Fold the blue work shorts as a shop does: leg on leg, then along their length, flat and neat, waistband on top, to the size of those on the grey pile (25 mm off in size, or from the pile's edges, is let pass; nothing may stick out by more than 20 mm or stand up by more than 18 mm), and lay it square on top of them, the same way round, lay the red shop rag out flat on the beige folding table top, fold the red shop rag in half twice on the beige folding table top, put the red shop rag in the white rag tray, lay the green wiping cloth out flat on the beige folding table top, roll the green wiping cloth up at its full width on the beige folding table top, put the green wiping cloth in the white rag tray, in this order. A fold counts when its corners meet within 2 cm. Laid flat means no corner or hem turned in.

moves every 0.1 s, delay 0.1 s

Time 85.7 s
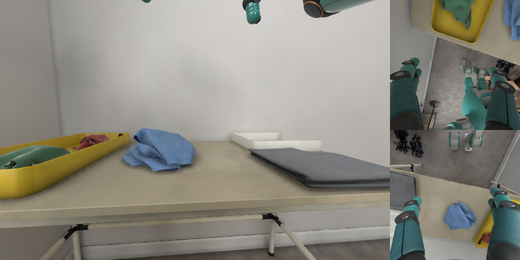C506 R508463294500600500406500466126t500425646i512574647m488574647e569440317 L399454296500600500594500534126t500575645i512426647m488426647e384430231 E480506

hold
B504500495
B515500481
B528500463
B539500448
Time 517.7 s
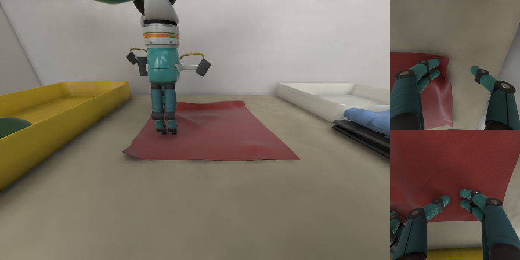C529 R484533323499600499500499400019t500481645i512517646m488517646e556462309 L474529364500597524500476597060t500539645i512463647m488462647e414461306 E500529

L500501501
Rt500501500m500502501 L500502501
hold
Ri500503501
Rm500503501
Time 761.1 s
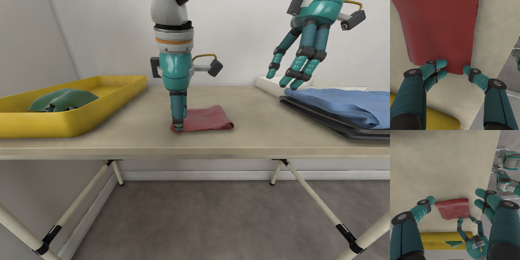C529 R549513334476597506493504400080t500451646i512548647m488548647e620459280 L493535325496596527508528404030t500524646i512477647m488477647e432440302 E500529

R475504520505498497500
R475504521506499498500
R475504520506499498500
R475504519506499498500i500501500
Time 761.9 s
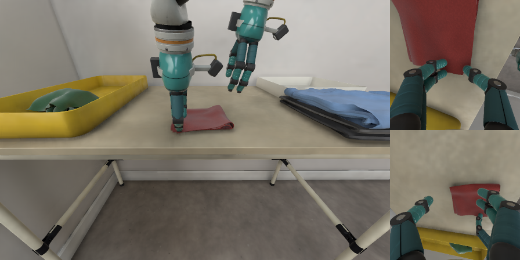C529 R526517351484597519498519402084t500449646i512550647m488550647e599464296 L493535325496596527508528404030t500524646i512477647m488477647e432440302 E500529

R468502521502498497500
R467501522502499497500
R467502522502499497500
R467502520502499497500 Lt500503500
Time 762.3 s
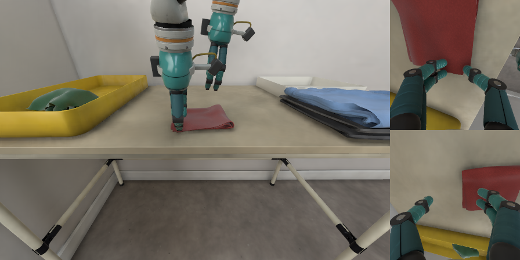C529 R512517361488597522501522402084t500449646i512550647m488550647e582463303 L493535325496596527508528404030t500524646i512477647m488477647e432439302 E500529

R467503518502499497500
R469504517502499496500
R472504515502499496500
R478505512502499497500 L500500500t500502501
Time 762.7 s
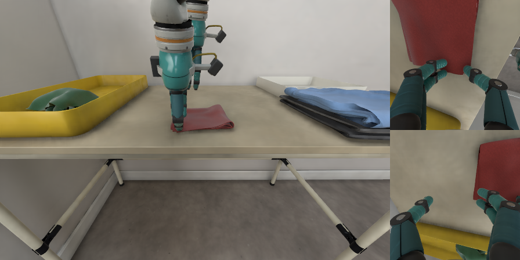C529 R498519369493597523504524403084t500449646i512550647m488550647e561464306 L493535325496596527508528404031t500525645i512477647m488477647e432439302 E500529

R484506508503499497500
R488511503
R491518499
R495522497 Lt500501501
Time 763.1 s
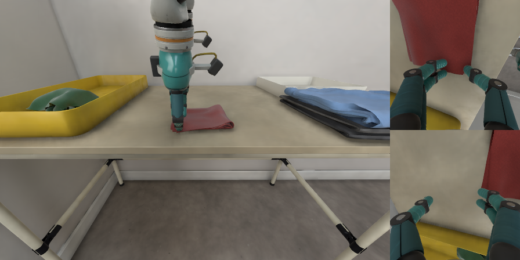C529 R491522372496597526506526404084t500449646i512550647m488550647e548465305 L493535325496596527508528404031t500525645i512477647m488477647e432439302 E500529

R498521496
R499514496
R500506498
hold
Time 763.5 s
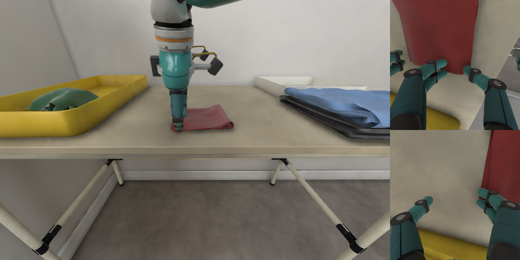C529 R491530370496597526506526404084t500449646i512550647m488550647e548470305 L493535325496596527508527404031t500525646i512477647m488477647e432439302 E500529

R500500500 Lt500501500
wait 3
R500501500
R500502501
R500503501
R500503500
R500502500
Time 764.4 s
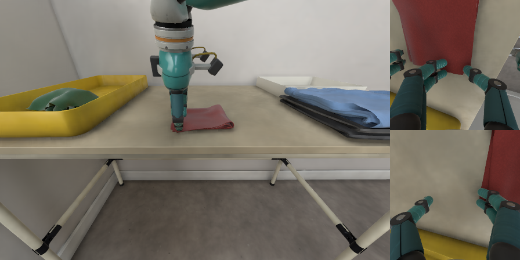C529 R491531370496597526506526404084t500449646i512550647m488550647e548470305 L493535325496596527508528404031t500525646i512477647m488477647e432439302 E500529

R500502501
R500503501 Lt500501500
Lt500501500
R499501500 Lt500501500
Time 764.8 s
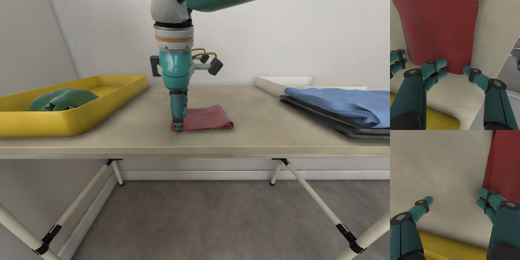C529 R491532371496597526506526404084t500449646i512550647m488550647e548471305 L493535325496596527508528404031t500525646i512477647m488477647e432439302 E500529

Lt500500501
Lt500499500
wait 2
R501501501 Lt500501500
R501502501 Lt500501500
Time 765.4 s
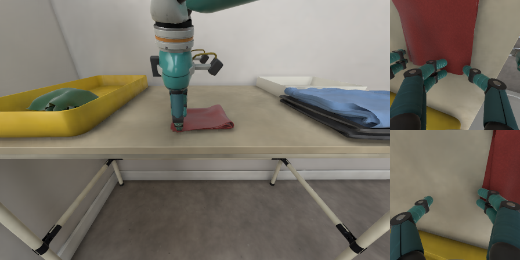C529 R490532371496597526506526404084t500449646i512550647m488550647e547471305 L493535325496596527508528404030t500523645i512477647m488477647e432439302 E500529

R500503501
R499503501
R500503500
R500502500
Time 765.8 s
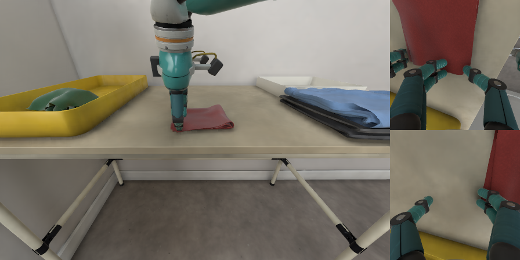C529 R490533371496597526506526404084t500449646i512550647m488550647e547471304 L493535325496596527508528404030t500524645i512477647m488477647e432439302 E500529

R500502501
R500502501
hold
hold
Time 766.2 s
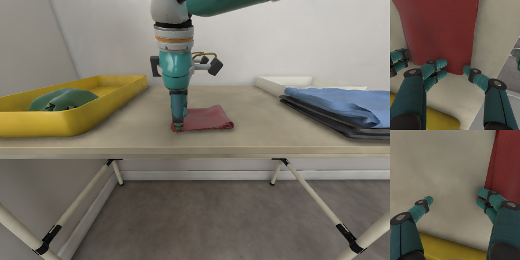C529 R490534371496597526506526404085t500449646i512551647m488550647e546472304 L493535325496596527508528404030t500524645i512477647m488477647e432439302 E500529

hold
Lt500501501
R500503500
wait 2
R500502501
Lt500502500
R500503501
hold
Ri500499500
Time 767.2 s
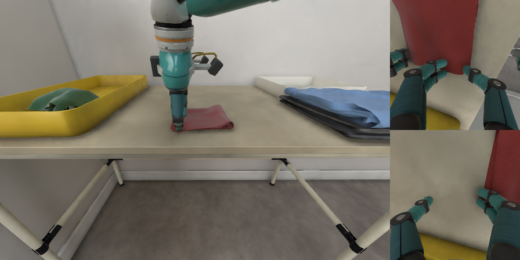C529 R490534371496597525506526404085t500449646i512551646m488550647e546472304 L493535325496596527508528404030t500524646i512477647m488477647e432439302 E500529

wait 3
Rm500501500 L499501501
L499501502
L498501503t500501500
L498501504
Ri500499501m500502499 L498501504
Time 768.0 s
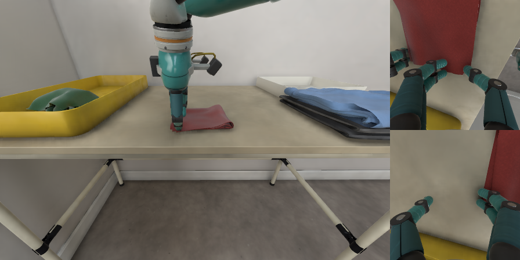C529 R490534371496597525506526403084t500449646i512551646m488550647e546472304 L492535326496596527508528404031t500525645i512477647m488477647e431440302 E500529

L498500503
L498500503
Rm500501500
Rm500499501
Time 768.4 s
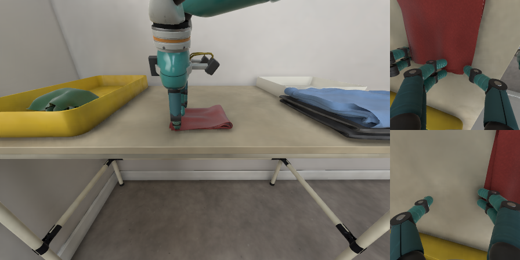C529 R490534371496597525506525403085t500449646i512551647m488551646e546472304 L491535327496596527508528404031t500525645i512477647m488477647e431440302 E500529

Lt500500501
Rm500499500
hold
Lt500499500
R500500501 L500499500
R500496501 L500496500
R500491500 L500492499
R500486499 L500490497
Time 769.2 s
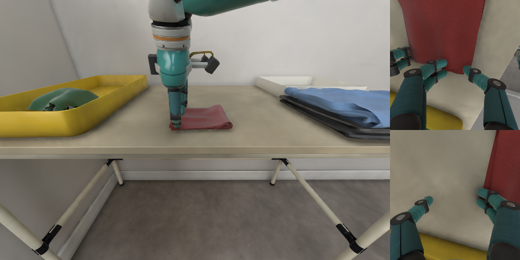C529 R491533371496597525506526404084t500449646i512550647m488550646e546471304 L491534327496596527508528404030t500524646i512477647m488477647e430439302 E500529

R500484499i500501500 L500487496
R500483500 L500484497
R499484500 L500482497
R499485500 L500483497
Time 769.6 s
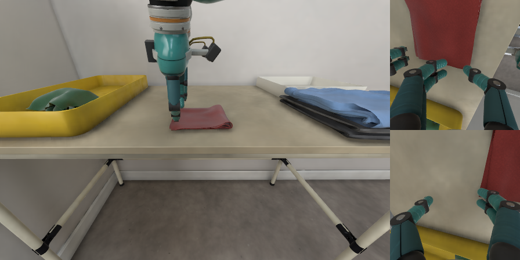C529 R491526371496596526506526404085t500448646i512550647m488550646e547468305 L491528326496596528508528404030t500524646i512477647m488477647e429436300 E500529

R499488500 L500486498
R500491500 L500489498
R500496500 L500494499
L500498500
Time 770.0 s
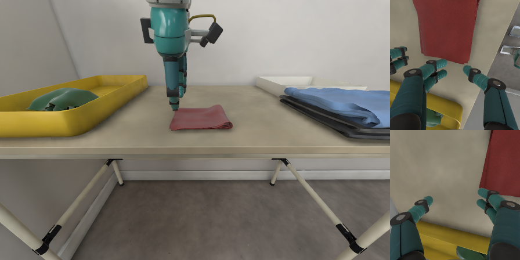C529 R490521371496596526506526404085t500448646i512551647m488550646e547465305 L491522325496596527508528404030t500524646i512477647m488477647e427432299 E500529

hold
R500500500
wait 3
R500501499
hold
hold
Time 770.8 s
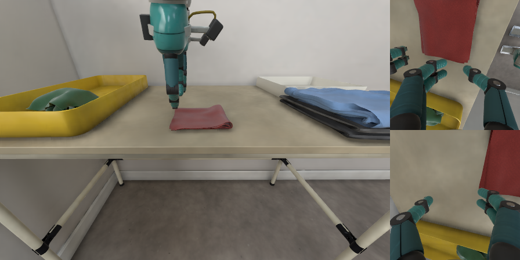C529 R490521371496597526506526404085t500448646i512551647m488550646e547465305 L491521325496596527508528404030t500524646i512477647m488477647e427432298 E500529

hold
Le497506502
Le491519505
Le487530507
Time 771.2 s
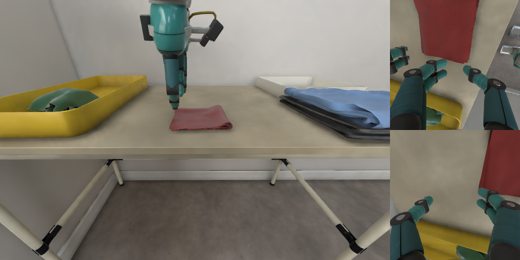C529 R490521371496596526506526404085t500448646i512551647m488550646e547465305 L491521325496596528508528404030t500524646i512477647m488477647e427433299 E500529

Le487533507
Re500499500 Le489532505
Le492534505
R500500500 Le494533504
